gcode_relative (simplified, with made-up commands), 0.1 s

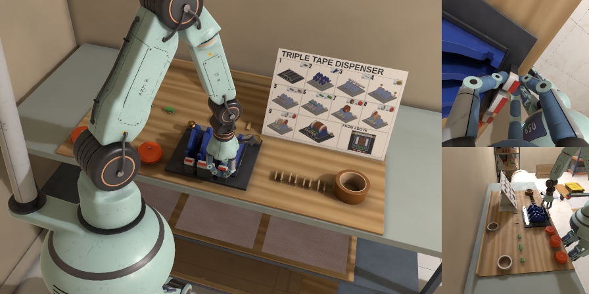R 252 -194 70, -1 0 -100, -100 -3 1, 8, tips 0 -23 146, 6 4 146, -6 4 146. Base. Camera -612 -445 1035, 69 21 -69, 32 -95 3

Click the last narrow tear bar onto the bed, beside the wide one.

G91 G1 X0.7 Y0.5 Z0.8 A0.0 B0.0 C0.0 S0.0
